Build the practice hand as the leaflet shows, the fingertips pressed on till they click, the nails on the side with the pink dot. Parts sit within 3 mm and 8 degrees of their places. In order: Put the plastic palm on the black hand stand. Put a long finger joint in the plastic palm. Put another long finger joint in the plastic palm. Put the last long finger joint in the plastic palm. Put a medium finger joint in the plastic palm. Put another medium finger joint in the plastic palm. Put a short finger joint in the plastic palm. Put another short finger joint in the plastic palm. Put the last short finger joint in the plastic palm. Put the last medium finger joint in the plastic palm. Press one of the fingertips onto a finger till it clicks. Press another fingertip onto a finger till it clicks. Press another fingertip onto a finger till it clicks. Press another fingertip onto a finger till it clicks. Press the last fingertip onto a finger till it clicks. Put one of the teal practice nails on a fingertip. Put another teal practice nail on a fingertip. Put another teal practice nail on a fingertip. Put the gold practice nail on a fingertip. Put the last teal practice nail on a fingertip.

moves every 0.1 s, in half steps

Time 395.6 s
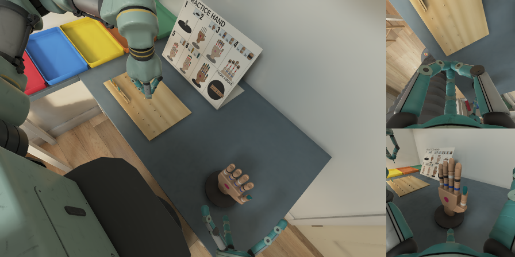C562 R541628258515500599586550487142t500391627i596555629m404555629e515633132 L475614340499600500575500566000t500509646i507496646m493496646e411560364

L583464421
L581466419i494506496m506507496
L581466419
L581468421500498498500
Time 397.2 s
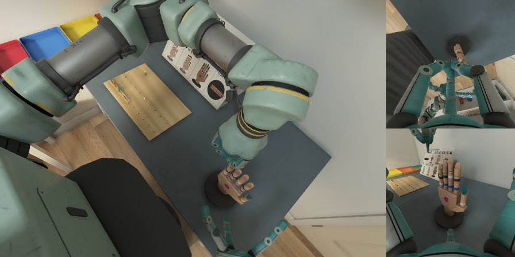C562 R541628258515500599586550487142t500391627i596555629m404555629e515634132 L530601288500600500574500568000t500509647i507497646m494497646e483549339

L526514472
L517520485t500490495m505507496
L508522496
L504522502
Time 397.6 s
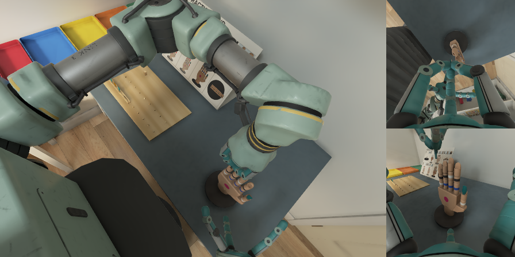C562 R541628258515500599586550487142t500391627i596555629m404555629e515634132 L535605284500600500574500568000t500509647i507497646m494497646e488552336

L502516504
L500510502
hold
L498500500
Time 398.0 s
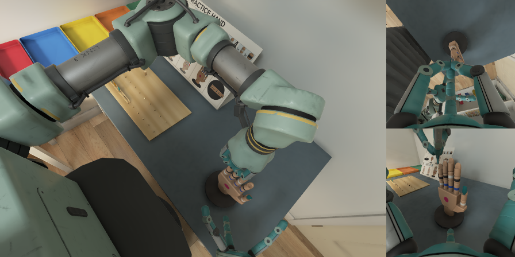C562 R541628258515500599586550487142t500391627i596555629m404555629e515634132 L536607284500600500574500568000t500509647i507497646m494497646e488554336

hold
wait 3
L494498504
Lt500490494i496507496m504507496
hold
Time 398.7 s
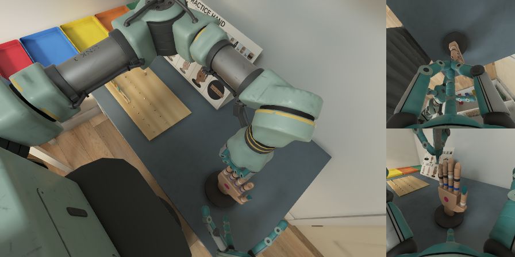C562 R541628258515500599586550487142t500391627i596555629m404555629e515634132 L535608285500600500574500568000t500509647i507497646m494497646e487554336

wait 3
L498500500
L498502500
L498506502
L498506502
